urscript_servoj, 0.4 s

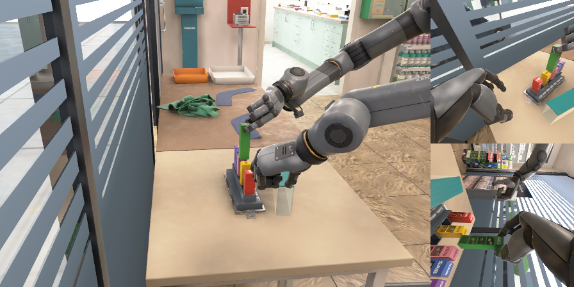R joints 39 39 -56 79 -51 4 51, 686 -14 208, 84 14 -53, 2 96 29, 6, tips 16 30 123, 25 62 124, 6 45 63, -14 43 56. L joints 61 69 -79 91 95 -25 26, 654 223 172, -9 -42 -90, -98 20 1, 28, tips 17 -16 123, 26 -77 125, 6 -44 75, -13 -40 66. Torso joints 757. Base. Camera 807 884 552, -4 -91 -40, -100 4 1
servoj([0.6744, 0.6847, -0.9733, 1.3780, -0.8930, 0.0697, 0.8816]) # right
rq_move(238) # right
set_thumb([0.016, 0.030, 0.123]) # right
set_index([0.025, 0.062, 0.124]) # right
set_middle([0.006, 0.045, 0.063]) # right
set_ring([-0.014, 0.043, 0.056]) # right
servoj([1.0576, 1.2019, -1.3776, 1.5956, 1.6529, -0.4327, 0.4604]) # left
rq_move(182) # left
set_thumb([0.017, -0.016, 0.123]) # left
set_index([0.026, -0.077, 0.125]) # left
set_middle([0.006, -0.044, 0.075]) # left
set_ring([-0.013, -0.040, 0.066]) # left
set_torso([0.757])
set_base([0.000, 0.000, 0.0000])

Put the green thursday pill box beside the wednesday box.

servoj([0.6395, 0.6503, -0.9388, 1.3546, -0.9025, 0.0862, 0.8374]) # right
rq_move(255) # right
set_thumb([0.019, 0.044, 0.119]) # right
set_index([0.024, 0.047, 0.119]) # right
set_ring([-0.013, 0.043, 0.056]) # right
rq_move(181) # left
set_index([0.027, -0.077, 0.125]) # left
set_base([0.000, 0.000, 0.0002])
